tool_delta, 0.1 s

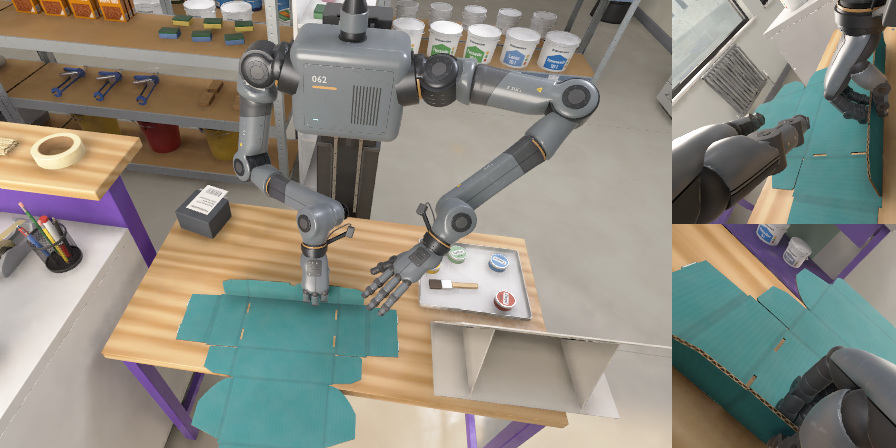R -11 908 592, 0 98 18, -1 18 -98, 0, tips 17 40 122, 24 55 123, 6 55 124, -13 53 121. L 180 809 547, -7 100 -5, 79 8 60, 47, tips 71 -87 86, 34 -146 92, 6 -155 100, -22 -148 93. Base. Camera 1752, 3 73 68, 100 -3 0

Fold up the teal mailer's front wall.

R484494500500498487500t504526487i499485493m500493496r500496498 L500500500500500500501i500500500m500498497r500500500 B500500500
